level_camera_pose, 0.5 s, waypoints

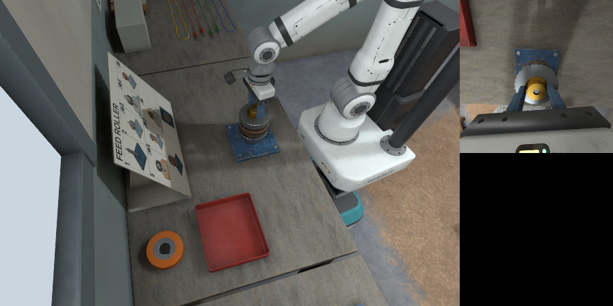R 86 647 614, 0 100 0, -39 0 92, 44. Base. Camera 806, 1 82 57, 100 -1 0
R522662403500600500461500592044 B500500500

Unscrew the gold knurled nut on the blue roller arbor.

R522662403500600500566500575044
